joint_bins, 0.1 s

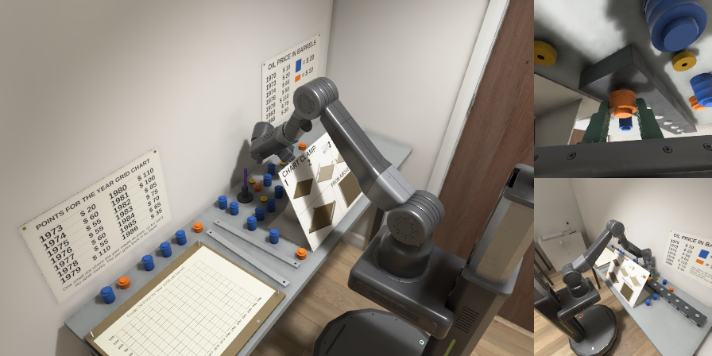R joints 6 64 69 -38 70 -45, 601 -240 46, -32 -55 -77, 86 -50 0, 32. Torso joints 455. Base. Camera -81 882 1011, 46 -63 -62, -80 -60 1

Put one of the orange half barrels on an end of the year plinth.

128 129 128 128 127 128 1 128 128 128 128
